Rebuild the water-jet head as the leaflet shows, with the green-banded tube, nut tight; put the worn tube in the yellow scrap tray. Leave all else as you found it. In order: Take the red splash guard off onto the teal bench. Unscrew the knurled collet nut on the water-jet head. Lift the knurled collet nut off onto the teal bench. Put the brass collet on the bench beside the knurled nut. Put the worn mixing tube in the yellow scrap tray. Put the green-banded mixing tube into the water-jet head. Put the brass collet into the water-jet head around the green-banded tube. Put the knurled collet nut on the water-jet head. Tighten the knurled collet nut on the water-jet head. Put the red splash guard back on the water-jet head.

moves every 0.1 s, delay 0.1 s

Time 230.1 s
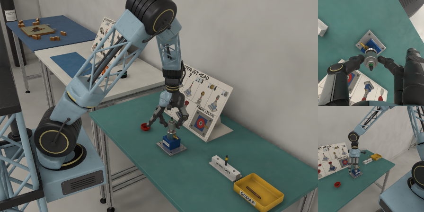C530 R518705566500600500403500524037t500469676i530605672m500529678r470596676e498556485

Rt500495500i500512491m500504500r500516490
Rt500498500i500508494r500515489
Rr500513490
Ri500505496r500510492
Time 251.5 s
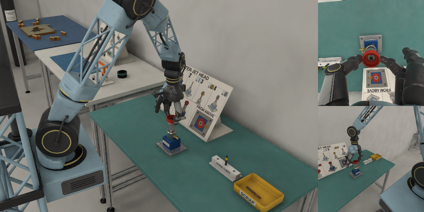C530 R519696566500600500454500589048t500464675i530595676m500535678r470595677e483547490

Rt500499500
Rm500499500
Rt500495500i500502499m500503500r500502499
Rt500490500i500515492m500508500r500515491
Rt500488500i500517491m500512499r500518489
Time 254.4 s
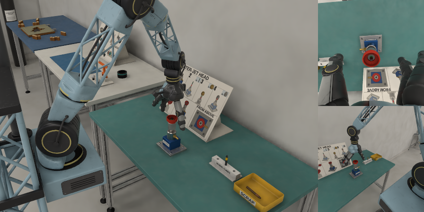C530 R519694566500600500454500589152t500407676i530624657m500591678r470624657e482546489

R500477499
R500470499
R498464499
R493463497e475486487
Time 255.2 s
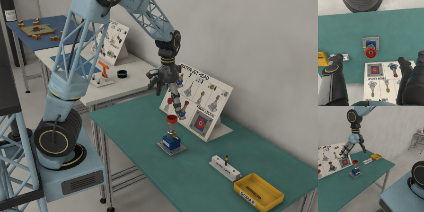C530 R509670562501600500454500589152t500407676i530624657m500591678r470624657e458535481

R474490485
R480493489
R487495493
R492497496
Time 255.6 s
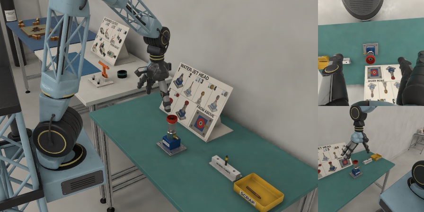C530 R501667557500600500454500589152t500407676i530624657m500591678r470624657e446531480

hold
hold
hold
hold
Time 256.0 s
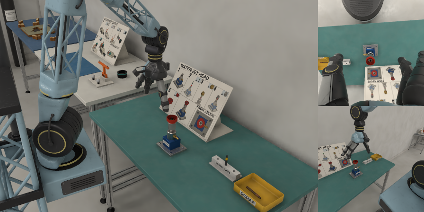C530 R500666557500600500454500589152t500407676i530624657m500591678r470624657e443531480

hold
hold
hold
hold
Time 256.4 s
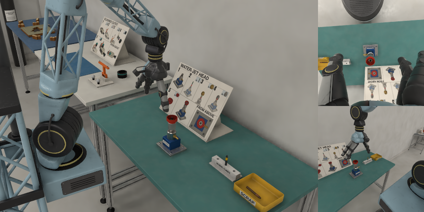C530 R500666557500600500454500589152t500407676i530624657m500591678r470624657e444531480

hold
hold
hold
hold
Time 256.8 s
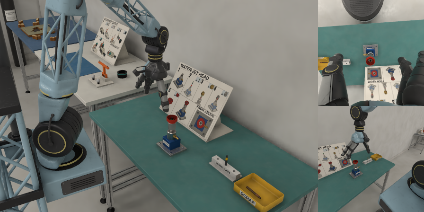C530 R500666557500600500454500589152t500407676i530624657m500591678r470624657e444531480

done
